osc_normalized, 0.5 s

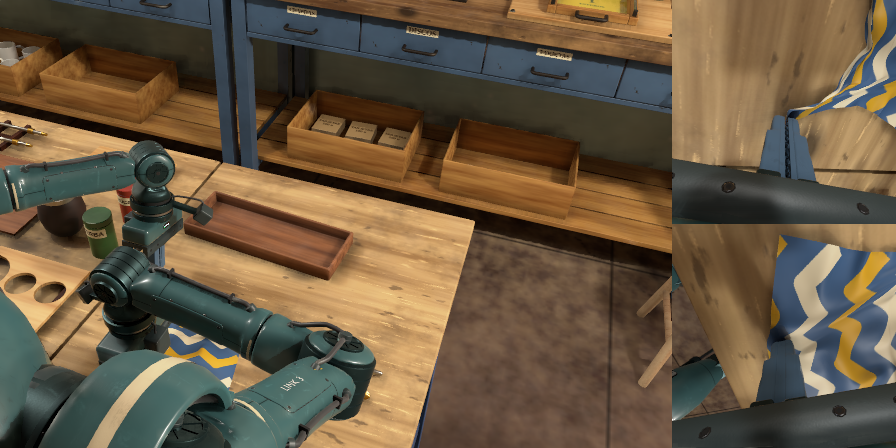R 346 23 13, 0 0 -100, 100 1 0, 0. L 531 116 23, -20 0 -98, -98 -1 20, 2. Base. Camera -148 -415 816, 74 23 -63, 33 -94 4

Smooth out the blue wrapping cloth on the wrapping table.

[0.001, -0.001, 0.094, 0.000, 0.000, 0.000, 1.00, 0.000, 0.000, 0.000, 0.000, 0.000, 0.000, 0.71, 0.000, 0.000, 0.000]
